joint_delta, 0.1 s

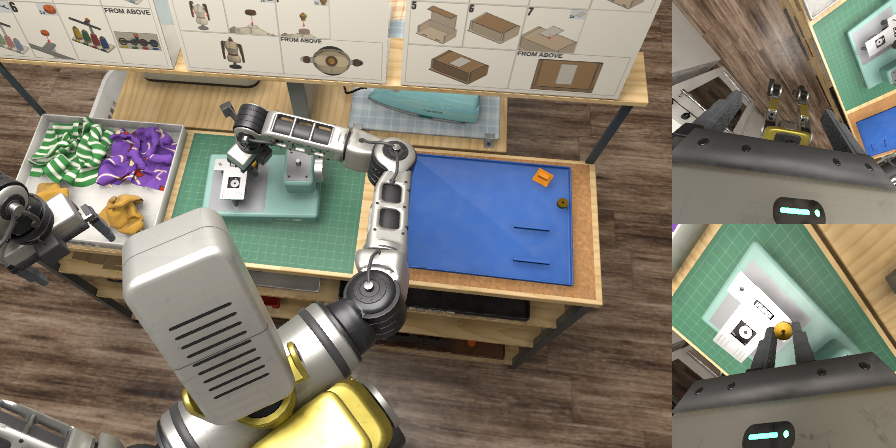R joints 73 47 -71 88 -107 83 -158, 544 -249 105, 24 7 -97, 28 -96 0, 22. L joints 126 29 -83 86 -57 114 -114, 387 118 422, 0 0 -100, 0 -100 0, 110. Torso joints 446. Base. Camera -152 -64 1236, 36 -20 -91, -60 -80 -7

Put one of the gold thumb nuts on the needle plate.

R502498499496503507499514 B500500500
